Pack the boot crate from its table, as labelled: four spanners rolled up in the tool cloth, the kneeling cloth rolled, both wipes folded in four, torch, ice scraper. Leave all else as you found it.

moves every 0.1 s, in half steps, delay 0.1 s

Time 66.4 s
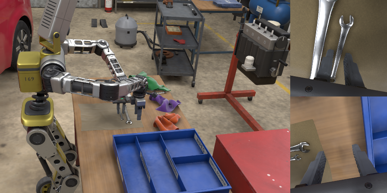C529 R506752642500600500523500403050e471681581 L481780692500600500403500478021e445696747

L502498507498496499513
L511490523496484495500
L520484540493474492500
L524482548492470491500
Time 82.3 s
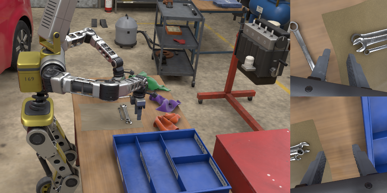C529 R506752642500600500523500403050e471682581 L481768728517598489479493402032e420689778

L490498535507470510500
L490498535506470512505
L490502535506468512500
L491508533506468512496e503496500
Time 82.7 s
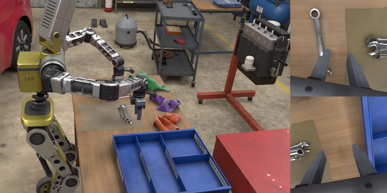C529 R506752642500600500523500403050e471682581 L478767735510599497503497400037e420688779

L490520530502470511500e504500498
L492532524499470512500
L494550518498476509500
L496560512498486506500
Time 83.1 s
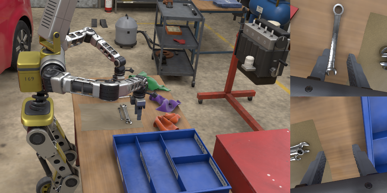C529 R506753642500600500523500403050e471681581 L476771742502600501526500403033e420688778

L498542506499494502500
L499514502500498500500
hold
hold
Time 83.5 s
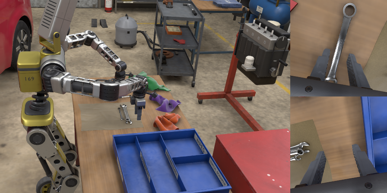C529 R506753642500600500523500403050e471681581 L476780743500600500533500405033e421693777

L500500500500500500503
L502502501
L502504501500500500494
L502504501500502500500
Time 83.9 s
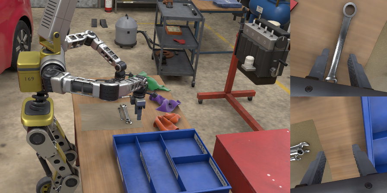C529 R506753642500600500523500403050e471681581 L476780743499600500533500405036e421693777

L500504503
L500504503501502498500
L500504503
L502504501
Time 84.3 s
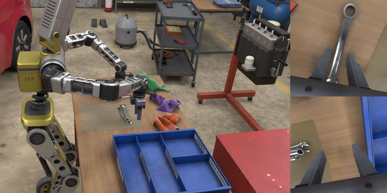C529 R506753642500600500523500403050e471681581 L476781744500600500531500405030e421693777

L502506501500502500503
L501506498
L501504498500500500495
L500504500
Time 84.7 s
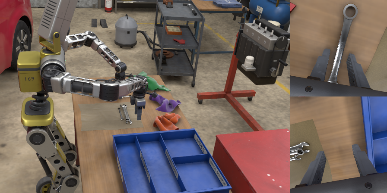C529 R506753642500600500523500403050e471681581 L476782744500600500530500405033e422694777

L500506500
L500506500
L500504500
L500500500
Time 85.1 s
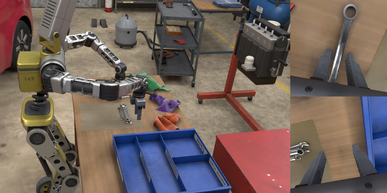C529 R506752642500600500523500403050e471681581 L476782744500600500531500405028e422694777

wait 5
L500500500500500500492
hold
hold
hold
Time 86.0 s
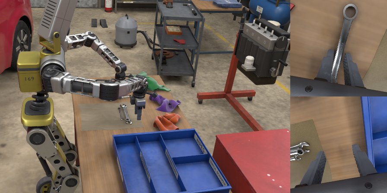C529 R506753642500600500523500403050e471681581 L476782744500600500531500405020e422694777

L500500500500500500480
hold
hold
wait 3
L498470496500504500500
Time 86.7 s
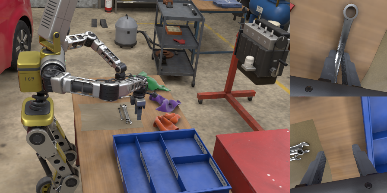C529 R506753642500600500523500403050e471681581 L476782744500600500531500405013e422694777

L496440492500510500500
L498426493500512500500
L496434492499514502500
L500458483499522502500
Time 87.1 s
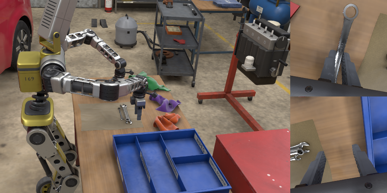C529 R506752642500600500523500403050e471681581 L476773743500600500525500403013e420690779

L500486473500530500500
L502498467500534500500e518496489
L505500466500534500500e521494485
L505498466500534500500
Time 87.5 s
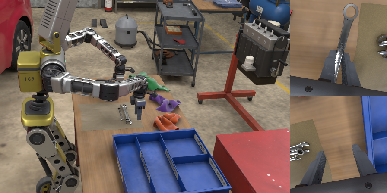C529 R506753642500600500523500403050e471681581 L476767738500600500506500400013e421688778

L502498467500534500500
L501498468500534500500
L504500468500534500500
L505500469500534500500
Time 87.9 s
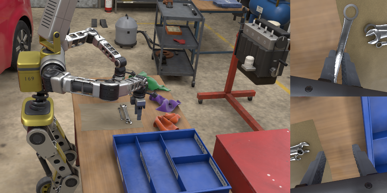C529 R506753642500600500523500403050e471681581 L476767731500600500480500402013e425687775

L505500469500534500500
L502500470500534500500
L504500468500534500500
L504498468500534500500e520496483
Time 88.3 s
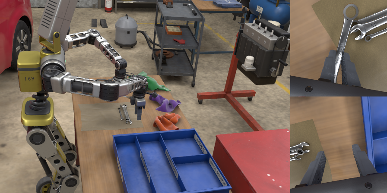C529 R506753642500600500523500403050e471681581 L477767724500600500456500410013e429688771

L504496468500534500500e519492481
L504496468500534500500
L504498468498534499500
L504500468499534502500
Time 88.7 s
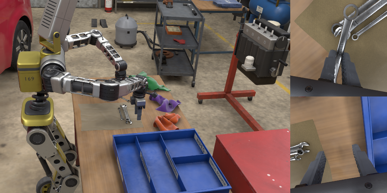C529 R506752642500600500523500403050e471681581 L478767717500600501435500424013e433687767

L502500467500534500500
L502498467500534500500
L501500468500534500500
L503506462500534500500
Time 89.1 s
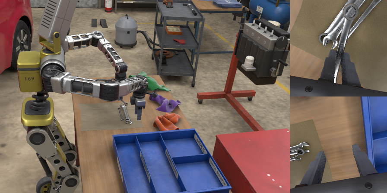C529 R506753642500600500523500403050e471681581 L478767710500600500418500443013e436688763

L505512459500534500500
L506516455500534500500e524504463
L508522456498532499500
L506538468498524499500
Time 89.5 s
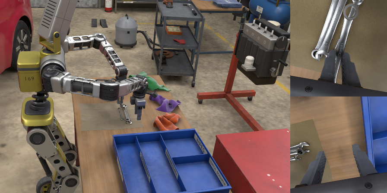C529 R506752642500600500523500403050e471681581 L479769701500600500406500466013e440689757

L503550482500514500500
L500532493
L500510497
hold
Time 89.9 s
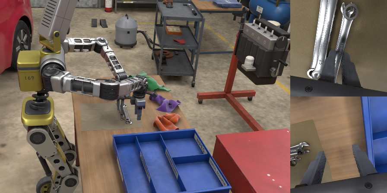C529 R506753642500600500523500403050e471681581 L480777697500600500403500477013e443694752

L500500500
hold
L500502500
L500506500
L500508500
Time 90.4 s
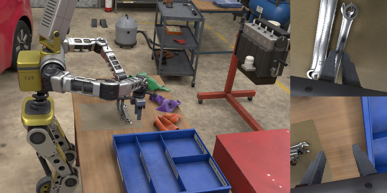C529 R506753642500600500523500403050e471681581 L480777697500600500403500477013e443694752

L500506500
L498506499
L498506499
L500506500
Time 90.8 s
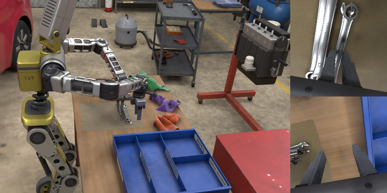C529 R506753642500600500523500403050e471681581 L480779696500600500403500477013e443695752

L500506500
L500506500
L500506500
L500506497
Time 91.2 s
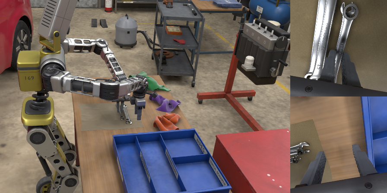C529 R506753642500600500523500403050e471681581 L480780696500600500403500477013e443696751

L500506497
L500506500
L500500500
hold
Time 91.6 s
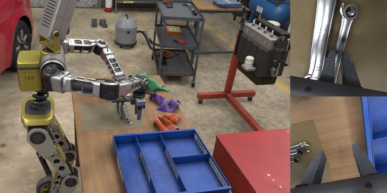C529 R506752642500600500523500403050e471681581 L480781696500600500403500477013e443697751

hold
hold
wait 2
L499500502500502500514
L497500500501502498507
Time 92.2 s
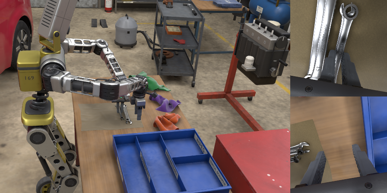C529 R506753642500600500523500403050e471681581 L480781696500600500403500477013e443697751

hold
L498498499
L500488500
L500476500
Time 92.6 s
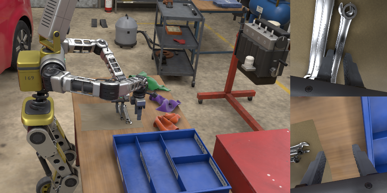C529 R506753642500600500523500403050e471681581 L479781696501600501402501478020e443697751

L502470497
L504470495
L502480497
hold
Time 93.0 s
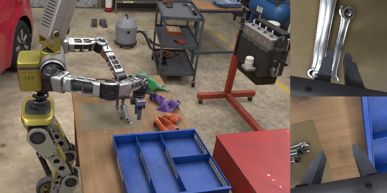C529 R506753642500600500523500403050e471681581 L480775695501600500402501478020e443694752

hold
hold
L515500496499500502531
L529498494499498502540
L532500491500498500540
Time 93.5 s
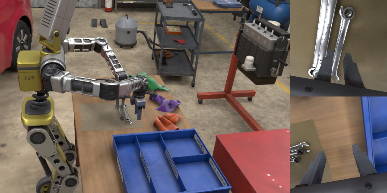C529 R506752642500600500523500403050e471681581 L481774695500600500402500478020e443694751

L524504491500500500540
L515512493498500499540
L507518498498500499540
L500524500500500500540
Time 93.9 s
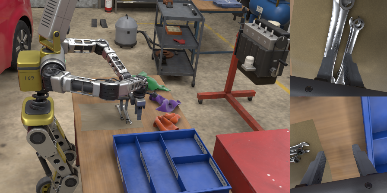C529 R506753642500600500523500403050e471681581 L486775693500600500403500477029e445695747

L500526500500500500516
L500522500
L502516501
L502510501
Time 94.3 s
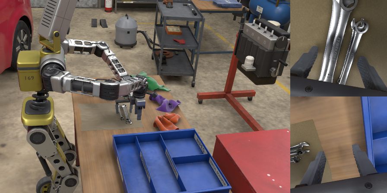C529 R506753642500600500523500403050e471681581 L486780693500600499403500477074e445698746

L500506500
hold
hold
hold
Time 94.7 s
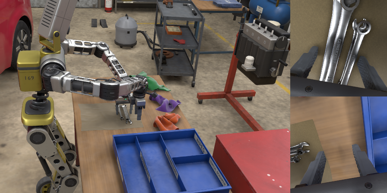C529 R506753642500600500523500403050e471681581 L486782694500600499403500477074e445699746

L497502500502500501497
L496504499503500500496
L494504498501500498497
L494502498
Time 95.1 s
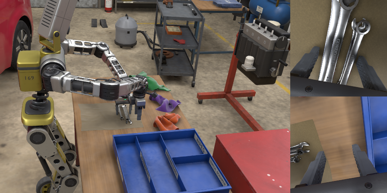C529 R506753642500600500523500403050e471681581 L486782693500600500403500477068e445699746

L496502499500500500497
hold
L498500499500500500497
L496500499
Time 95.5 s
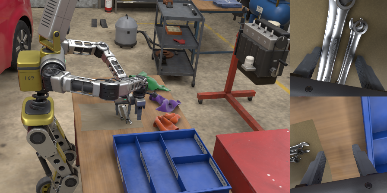C529 R506753642500600500523500403050e471681581 L485782693500600500403500477062e445699746

L497500500500500500497e503490500
L498500499e502492497
L498500499500500500497
L498500499
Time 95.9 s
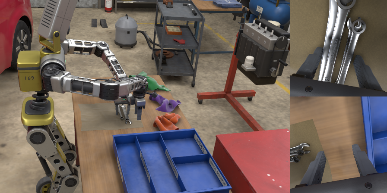C529 R506752642500600500523500403050e471681581 L484782693500600500403500477056e445698746

L497502500500500500497
hold
L497500500500500500497
hold
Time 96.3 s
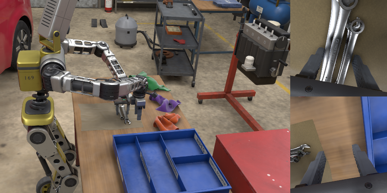C529 R506753642500600500523500403050e471681581 L484782693500600500403500478050e445698746

L500500500500500500497
hold
L500500500500500500497
hold
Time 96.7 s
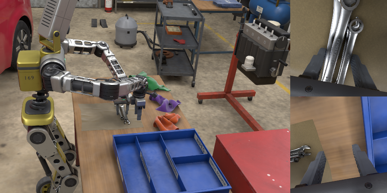C529 R506753642500600500523500403050e471681581 L484782693500600500403500478045e445698746

L500500500500500500497
L500500500500500500506
L501500498
hold
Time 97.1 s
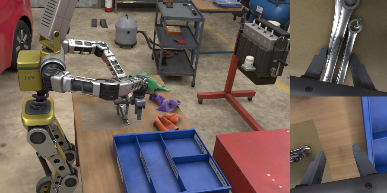C529 R506753642500600500523500403050e471681581 L484782693500600500403500478051e445698746

hold
L500498500
L499484502
L499466502
L499452504
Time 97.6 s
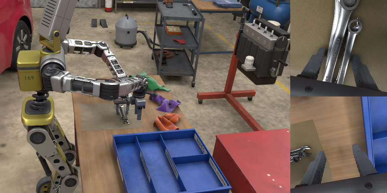C529 R506753642500600500523500403050e471681581 L484781693500600500403500478051e445698747

L498448506
L499464504
hold
hold
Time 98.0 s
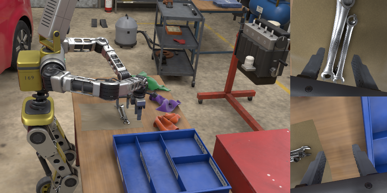C529 R506752642500600500523500403050e471681581 L484771694501600500403501477051e444693749

hold
R501504508 L503498510500486500500
R503508517 L507494520500472500500
R503510520 L509494529500464500500
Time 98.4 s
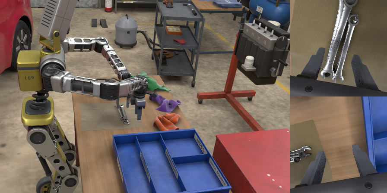C529 R507753643500600500523500403050e471681582 L484771695500600500404500471051e444693750

R503510520 L509494529500464500500e492492514
R501510518 L507494528500464500500e495490514
R501510518 L505494526500466500500
R501508518 L505494526500466500500
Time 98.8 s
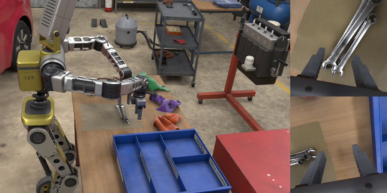C529 R507756647500600500523500403050e473682585 L486770701500600500415501447051e442691753

R505504521 L508490526500464500500
R502510521 L505496526500464500500
R503512520 L505496526500466500500
R502512521 L507494528500466500500
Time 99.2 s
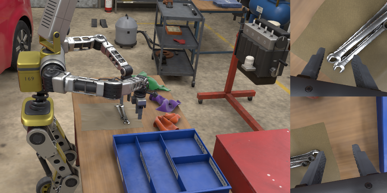C529 R508757651500600500523500403050e474684589 L487768707500600500432500427051e441691756

R500512520 L507494528500464500500
R503510520e505500521 L508494526500464500500
R504510518 L508494526500466500500
R503510520 L508494526500466500500
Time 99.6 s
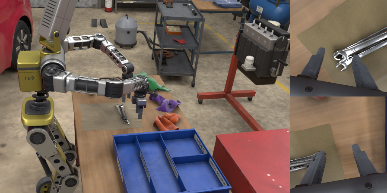C529 R508759655500600500523500403050e475685594 L489767712500600500453500412051e439690759

R501512518 L505496526500466500500
R503508520 L508494526500464500500
R501510518 L508494526500464500500
R503510520 L509496524500466500500
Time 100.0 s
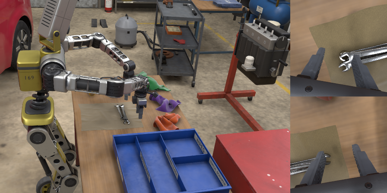C529 R509761659500600500523500403050e476686598 L491766718500600500478500402051e437690761

R502510521 L511498523500466500500
R500508520 L516498519500464500500e501494498
R501508518 L517500517500466500500
R501510518 L520500517500466500500
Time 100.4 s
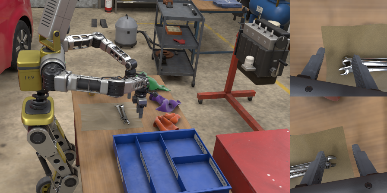C529 R509763664500600500523500403050e476688602 L493765723500600500504500400051e437689762

R501510518 L517502515500468500500
R502506511 L510500510500480500500
hold
hold
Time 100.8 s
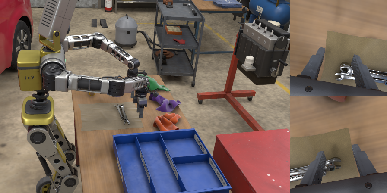C529 R510765666500600500523500403050e476689606 L496766725500600500522500402051e437690761

R503512502500502500497 L504510501500500500497
R506526505500502500494 L508522503500500500504
R508534506 L508532503
R508532506500500500497 L508532503500500500497
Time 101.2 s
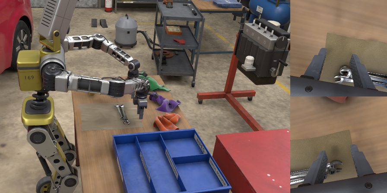C529 R511769667500600500522500402044e476691607 L497768726500600500522500402045e438691760

R505532506 L507530500
R506532505 L507530500
R505532504 L506532502501498498500
R503530502500500500497 L504532501501498498496
